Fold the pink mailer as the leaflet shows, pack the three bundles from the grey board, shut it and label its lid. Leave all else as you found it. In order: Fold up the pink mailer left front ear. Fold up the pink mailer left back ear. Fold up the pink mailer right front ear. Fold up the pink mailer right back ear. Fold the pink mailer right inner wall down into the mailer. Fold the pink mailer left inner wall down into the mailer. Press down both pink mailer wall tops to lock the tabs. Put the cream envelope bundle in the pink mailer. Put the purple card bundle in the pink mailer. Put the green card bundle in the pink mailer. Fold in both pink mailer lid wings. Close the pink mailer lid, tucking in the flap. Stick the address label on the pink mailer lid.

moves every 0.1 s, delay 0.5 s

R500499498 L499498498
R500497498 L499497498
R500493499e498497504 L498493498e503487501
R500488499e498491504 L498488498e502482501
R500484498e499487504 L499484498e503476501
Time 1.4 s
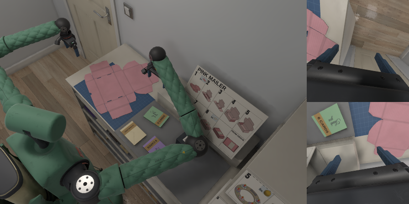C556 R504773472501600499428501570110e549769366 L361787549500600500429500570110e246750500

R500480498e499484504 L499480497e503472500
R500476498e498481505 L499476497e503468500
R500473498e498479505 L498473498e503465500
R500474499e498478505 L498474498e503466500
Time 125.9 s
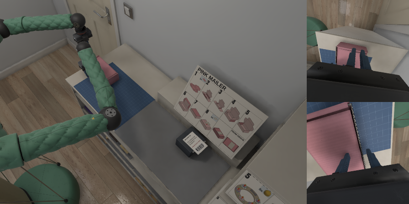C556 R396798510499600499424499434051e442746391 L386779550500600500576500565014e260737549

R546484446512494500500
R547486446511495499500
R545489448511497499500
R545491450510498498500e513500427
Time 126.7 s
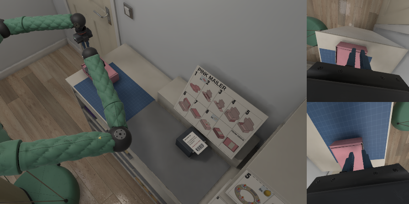C556 R419779484501598519430515430024e459740349 L386778549500600500576500565014e260737549

R549492449508502495500e492491434
R548494449507502494500
R548494450506503494500
R550495449506504494500
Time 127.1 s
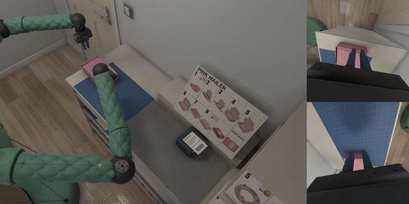C556 R439775461505594534432528432024e461738314 L386779550500600500576500566014e260737549

R550496450505503493500
R552496450505504492500
R551496452504504492500e483487462
R551495452503504492500e483487465
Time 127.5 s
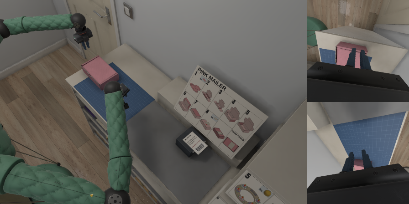C556 R461772438514588545433542438024e455733283 L386779549500600500576500565014e260737549

R552495452503504492500e484489471
R552498453503504492500e486491477
R555501450502504491500
R552504450501504490500
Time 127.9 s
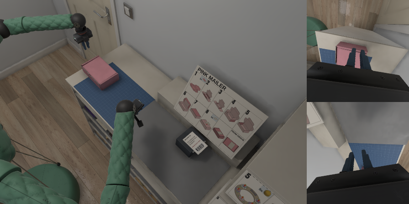C556 R481771419524583550435552445024e448729265 L386779549500600500576500566014e260737549

R551503452501504490500
R552502454501504491500
R546502460500504492500
R537502469499503493500
